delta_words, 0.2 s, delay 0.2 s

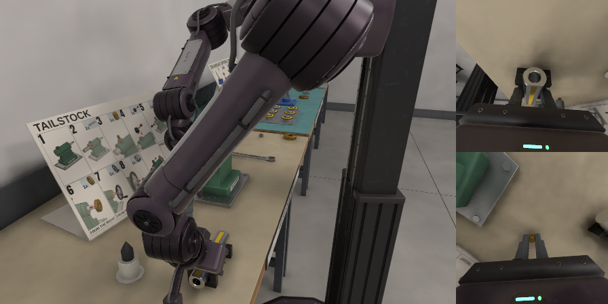R -105 471 725, 0 100 -1, 44 0 -90, 12. L -42 468 541, 20 77 61, -95 0 32, 31. Base. Camera 494, 0 38 92, 100 0 0

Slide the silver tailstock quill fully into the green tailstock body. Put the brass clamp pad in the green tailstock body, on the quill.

R up 28 close 12 L up 31 tipaway 0 close 31 B500500500
